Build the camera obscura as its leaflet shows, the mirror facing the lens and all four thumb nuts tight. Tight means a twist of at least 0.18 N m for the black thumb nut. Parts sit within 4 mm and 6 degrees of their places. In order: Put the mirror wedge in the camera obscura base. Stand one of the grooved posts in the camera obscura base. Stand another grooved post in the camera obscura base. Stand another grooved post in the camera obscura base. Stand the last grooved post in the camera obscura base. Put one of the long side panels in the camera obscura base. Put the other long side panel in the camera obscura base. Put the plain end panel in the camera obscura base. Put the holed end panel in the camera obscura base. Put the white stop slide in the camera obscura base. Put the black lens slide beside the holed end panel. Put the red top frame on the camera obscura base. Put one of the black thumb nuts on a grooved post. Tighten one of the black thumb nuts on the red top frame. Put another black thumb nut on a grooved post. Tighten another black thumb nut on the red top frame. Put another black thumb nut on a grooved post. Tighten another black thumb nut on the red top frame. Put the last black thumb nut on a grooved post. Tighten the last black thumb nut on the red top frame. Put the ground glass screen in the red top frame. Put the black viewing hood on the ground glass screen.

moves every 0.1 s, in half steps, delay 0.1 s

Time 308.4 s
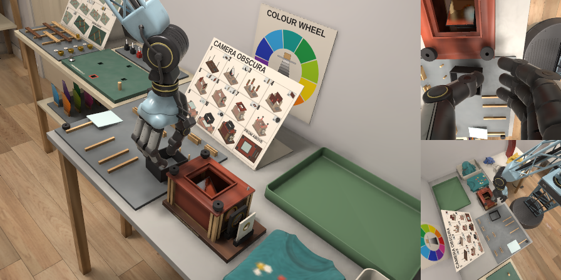C536 R482649441501600500425501434029t500474676i530523678m500526678r470524678e402495446

R402504578499490502500t500497500m500501500
R401510580499490502500m500499500r500501500
R401512584500488500500
R403510580500488500500
R403512580501488503500
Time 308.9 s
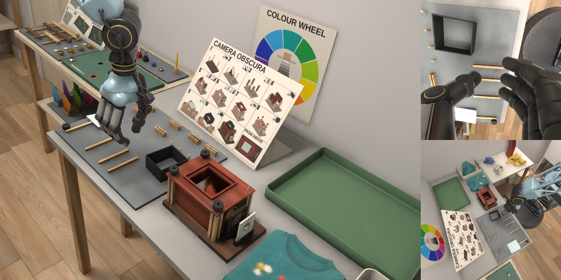C536 R455651462501600500432500427032t500471676i530526678m500526678r470526678e382492449

R402516582501488503500
R403520580500488500500
R403522576500488500500
R404526572502488501500
R407528571502488501500
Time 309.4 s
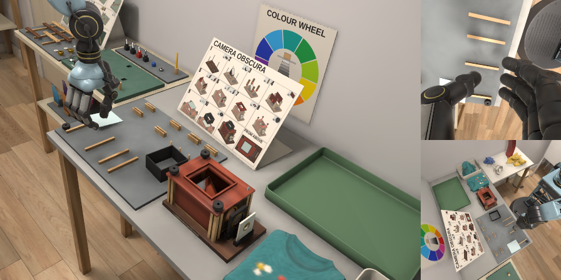C536 R428657483501600500441500419032t500471676i530526678m500526678r470526678e366495453

R408532574502490501500
R410538575501490503500
R418548570501490503500
R426556562502492501500
R446556545502494501500
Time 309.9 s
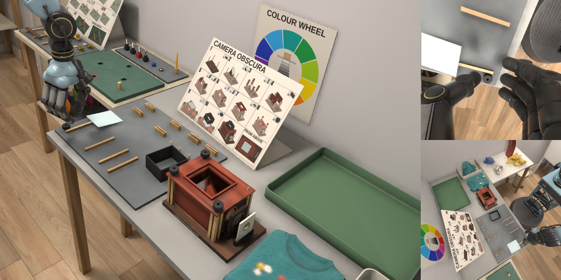C536 R407667501500600499448500415032t500471676i530526678m500526678r470526678e355501460

R473548523
R492530508
R499512502
hold
R501500498500500500500
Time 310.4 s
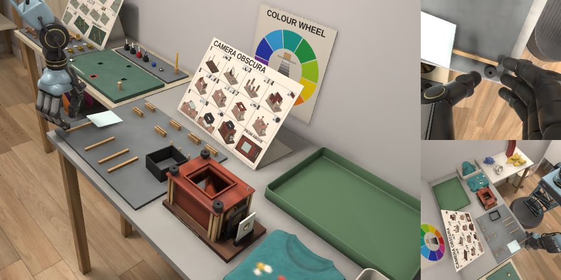C536 R400676505500600500449500414032t500471676i530526678m500526678r470526678e353508467

hold
hold
R499510502t500498500i500502500m500502500r500502500
R498524504
R498532504
R501530503
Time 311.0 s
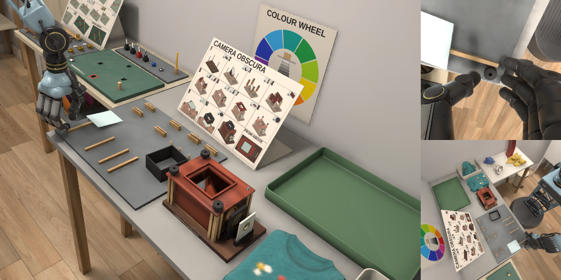C536 R400680506500600500449500414035t500470676i530528678m500528678r470528678e354511470

R501518498
R501506498
R500500500
hold
R500500500t500501500i500499500m500499500r500499500
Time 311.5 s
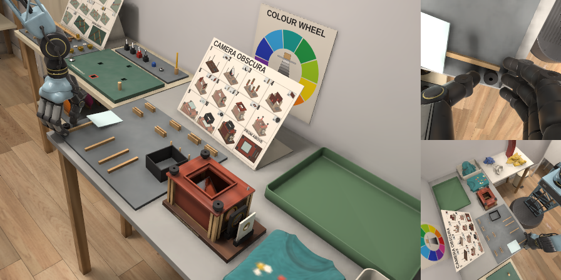C536 R400683506500600500449500414035t500470676i530528678m500528678r470528678e355513472

Rt500505500i500495500m500496500r500495500
Ri500494500m500495500
Rt500505500i500494500m500495500r500495500
Rt500505500i500494500m500495500r500494500
Rt500505500m500495500
Rt500503499i500498499m500498499r500498499
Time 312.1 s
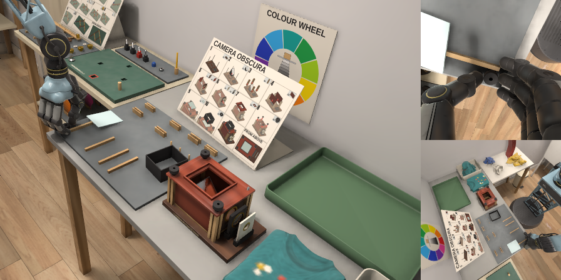C536 R400683506500600500449500414024t500476676i530521678m500522678r470521678e355513472

Rt500506498i500498499m500497499r500498499
Rt500509496i500497498m500495498r500497498
Rt500508497i500497499m500494498
Rt500508498i500496499m500492498r500497499
hold
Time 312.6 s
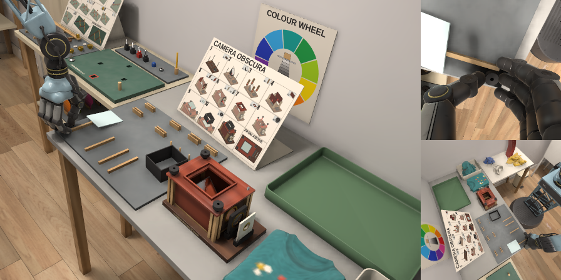C536 R400683506500600500449500414021t500479675i530517677m500523678r470517676e355513472

Rt500506498m500491497
Rm500489497r500499500
R503484499500496500500
R505460498500488500500
R519444486500468500500
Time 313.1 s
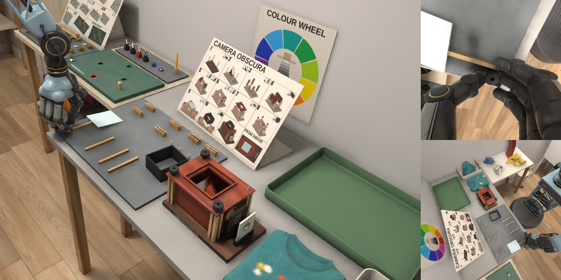C536 R401679506500600500453500412021t500480675i530514676m500524679r470515676e354510469

R538440473500446500500
R553446466500436500500
R561456463500432500500
R563468464500432500500
R566476463500432500500
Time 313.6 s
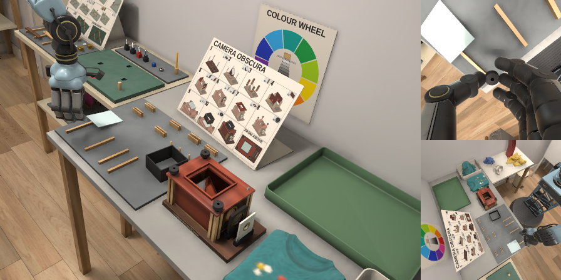C536 R414666497500600501509501400021t500480675i530514676m500523679r470515676e369498457

R564478462498434499500
R561478463498434499500
R559480464500432500500
R561480465500432500500
R559482464500434500500
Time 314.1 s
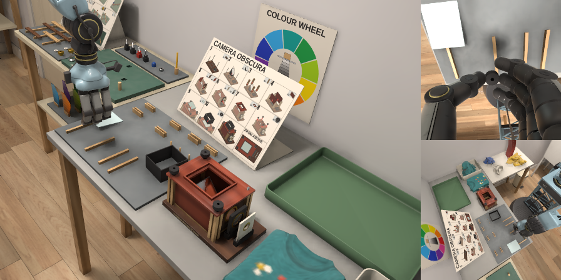C536 R431660487500600500567500426021t500480675i530514676m500523679r470515676e386492447

R555486467500434500500
R556488465500434500500
R558488466500432500500
R556488465500432500500
R555488467498434499500
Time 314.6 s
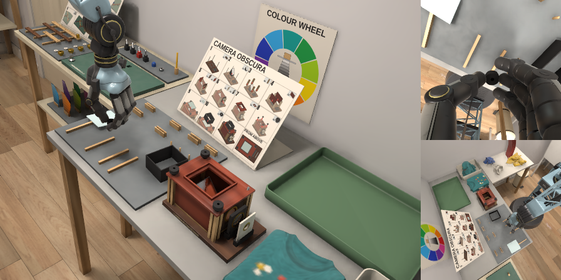C536 R447657478500600501598500481021t500480675i530514676m500523679r470515676e401489437

R553488466498434499500
R554490464500432500500
R556492465500432500500
R555492469500432500500
R553492473500432500500
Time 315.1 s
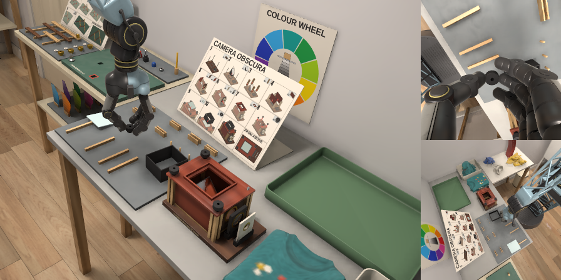C536 R460654470500600500593500537021t500480675i530514676m500523679r470515676e411489429

R555492469500434500500t500505499m500488496
R553492466500434500500
R553492466500432500500
R553490466500432500500
R554490464500432500500
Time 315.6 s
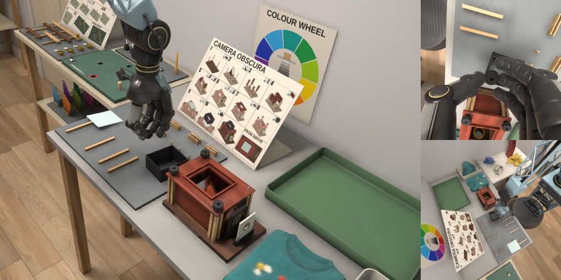C536 R475652462500600500552500586021t500479676i530514676m500522678r470515676e423489418

R554492464500432500500m500490497
R554496464500434500500
R556494465500434500500t500505499
R556492465500432500500r500500501
R556494465500432500500m500491497
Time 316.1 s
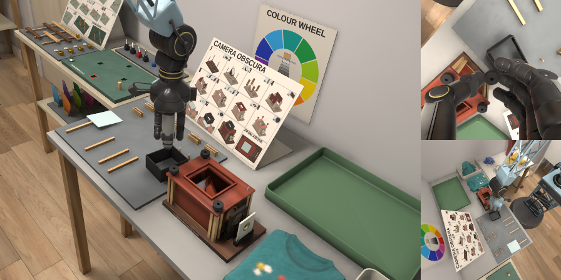C536 R490650452500600500490500600021t500478676i530514676m500522678r470515676e433491405

R558496466501432498500i500501501m500492498r500501501
R561494465501432498500t500504498m500493498
R561492465500434500500t500503499i500501501m500494498r500501500
R561494465500434500500i500501500r500502500
R562496461501432498500t500502499m500494498
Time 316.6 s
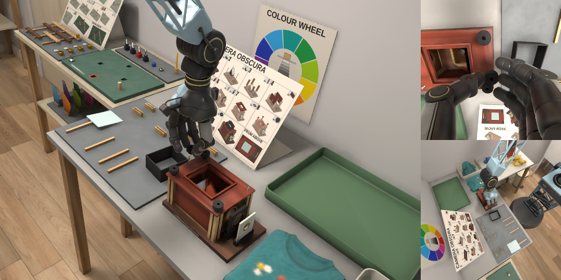C536 R506648443500600500433500574021t500478676i530515677m500522678r470516677e443496392

R564498458501432498500
R566500458500432500500t500504499m500493498
R570502458500432500500t500506498i500499500r500499500
R573504457501434498500t500508498m500492498r500498500
R576504454501436498500t500507498
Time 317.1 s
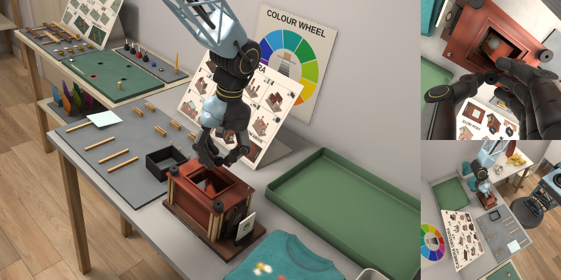C536 R525648432500600500402500518021t500478676i530516677m500522678r470517677e454504378

R579506453500438500500i500499500
R569510460498458499500t500504499m500492498
R552516470499482497500t500503499i500501500m500493498
R529512484t500502499r500501500
Rm500494498
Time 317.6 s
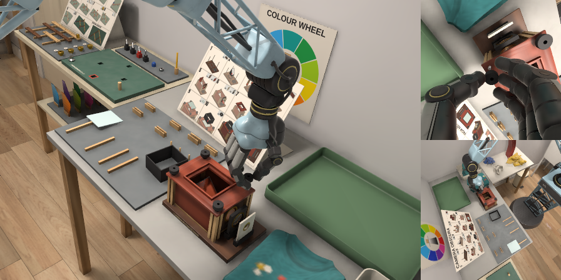C536 R542651421500600500402500480021t500478676i530515677m500523679r470516677e465516366

Rt500502499r500502500
Rt500503499m500493498r500501500
Rt500505499
Rt500506498i500499500m500492498r500499500
R500500500r500498500
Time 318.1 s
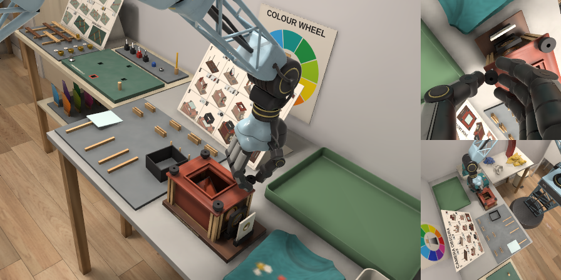C536 R543651421500600500402500480021t500478676i530516677m500522679r470517677e465516367

R498506499
R497510501t500505499m500493498
R497512501t500504499r500501500
R497510501t500503499i500501500m500494498
R498508499
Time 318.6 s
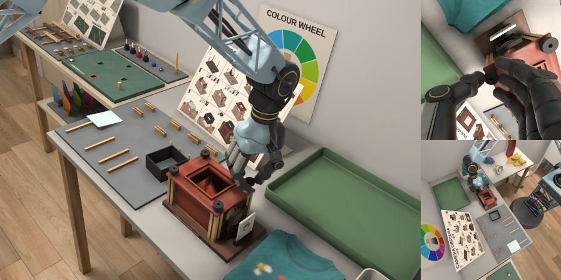C536 R542653421500600500402500480021t500478676i530515677m500522679r470516677e465517367

R500506500t500502499r500501500
R502504501
R501502503t500504499m500493498
Rt500505498i500499500r500499500
R497502503t500506498m500493498
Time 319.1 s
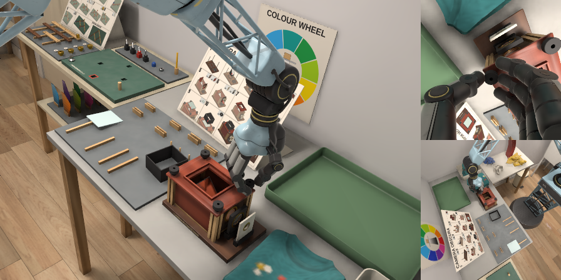C536 R542654421500600500402500480021t500478676i530516677m500522679r470517677e466517367

hold
R498502499
R499500497
R501502498
hold
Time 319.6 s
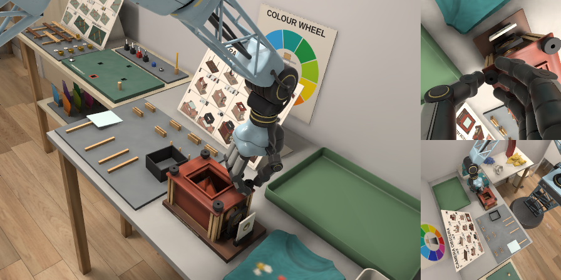C536 R542655421500600500402500480021t500478676i530515677m500522679r470516677e466517367

R500504500t500505499
hold
R500502500m500494498
Ri500501500
Rt500504499r500501500
R500502500502518501500t500503499
R500502500502554501500m500495498
R498502499500584500500m500495499
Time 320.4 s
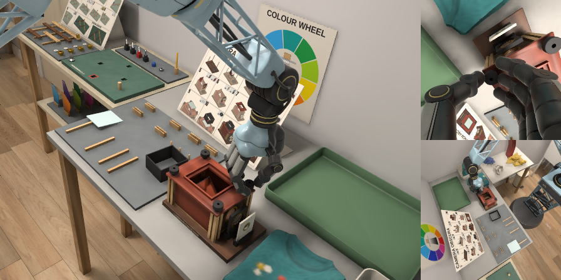C536 R542655421500600501400500491021t500478676i530516677m500522678r470517677e466517369

R497500501499596502500t500504498m500494498
R499500502500598500500t500505498i500499500m500493498r500499500
R500502500500598500500t500507498
R497500501500598500500t500507498i500498500m500492498r500498500
R499500502497598501500t500508498
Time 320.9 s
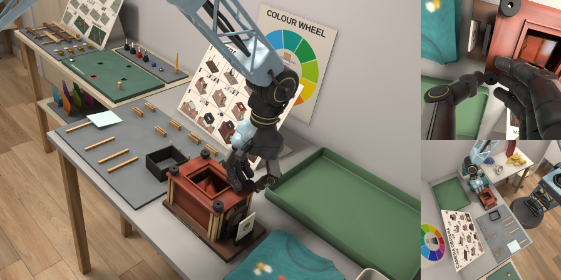C536 R542655421500600501431500573021t500478676i530515677m500522678r470516677e462512381

R497500501497598501500t500507498m500493498
R499500502500598500500t500506498
R499500502500598500500t500505498i500501500m500494498r500501500
R499500502500598500500t500504499i500502500m500495499
R499502502500598500500r500502500
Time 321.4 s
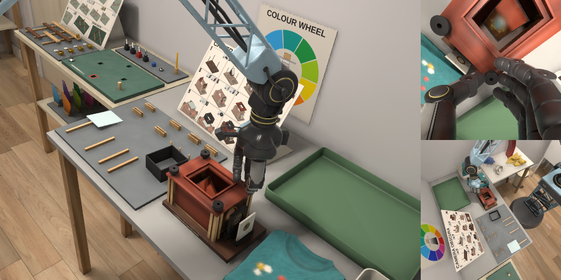C536 R542655421500600500517500599021t500478676i530514677m500522678r470515677e459510393

R500502500500598500500
R500502500500598500500m500494498
R499500502497598501500t500506498i500499500r500499500
R499500502497598501500m500493498
R500502500500596500500
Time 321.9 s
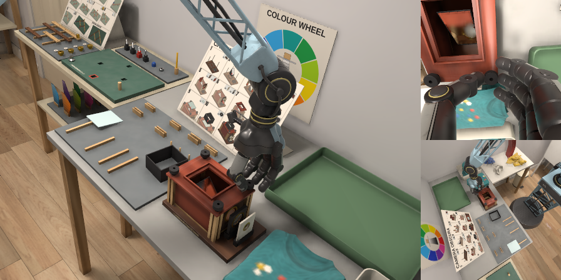C536 R542655421500600500585500553021t500477676i530516677m500522678r470517677e457510403

R500500500500596500500
R500500500500598500500m500494498
R500500500498598499500r500501500
R498500499498598499500t500505499
R500500500500598500500t500504499i500501500
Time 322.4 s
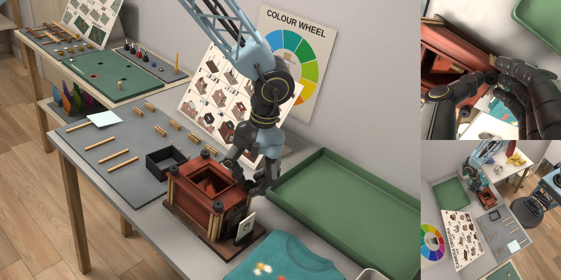C536 R542655422500600500590500456021t500478676i530515677m500522678r470516677e453512418

R500500500500598500500
R500502500500598500500
R500500500500598500500
R498500499500598500500
R498502499499596502500
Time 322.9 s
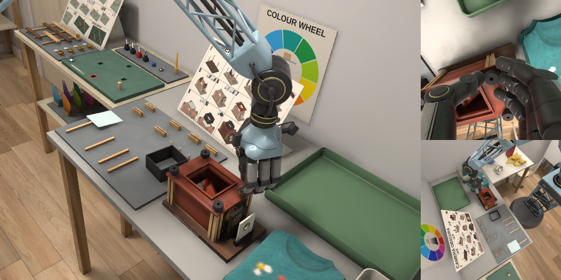C536 R542655422500600501527501404021t500478676i530516677m500522678r470517677e451515427

R498500499499594502500
R499500497498594499500
R498502499498594499500t500505498
R498500499500594500500t500506498i500499500
R498500499499594502500r500499500
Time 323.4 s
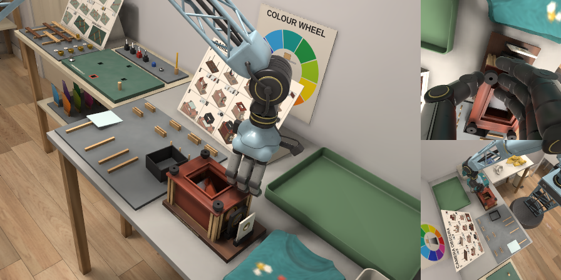C536 R542655421500600500434501425021t500477676i530516677m500521678r470517677e448521441

R498500499499586502500
R500500500500554500500t500507498
R498500499
Rt500506498
Rm500494499
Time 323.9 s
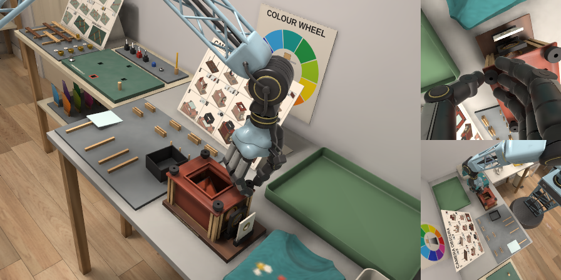C536 R542655421500600501406500467021t500477676i530515677m500521678r470516677e447525446

Rt500504499m500496499
Rt500501500m500499500
Rt500499500m500501500
Ri500501500r500501500
Rt500499500i500502500m500501500r500502500
Rm500502500
Rt500497500i500504500m500503500r500504500
Rt500494499i500509500m500506499r500508500
Rt500494499i500509501m500504500r500508501
Rt500498499m500502500
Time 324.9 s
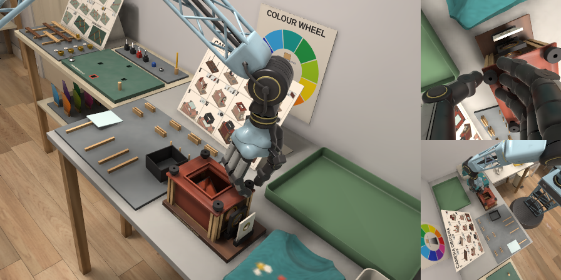C536 R542656421500600501406500466031t500472676i530521677m500526678r470522677e447525446

R500500500500494500500
R500500500500462500500m500499500r500502500
R500500500500426500500t500501500i500501500
R500498500500410500500
R500498500500408500500
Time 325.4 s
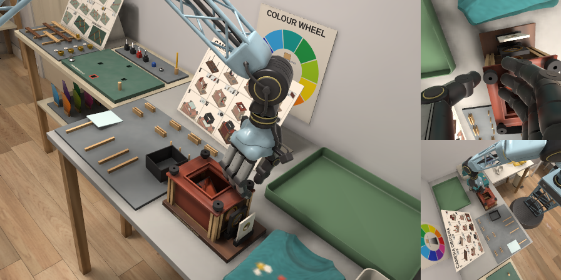C536 R542656421500600500425500434033t500471676i530526678m500527678r470526678e448521440

R499498502500408500500
R500498500500406500500
R500498500500404500500
R500500500500404500500
R500500500502404501500
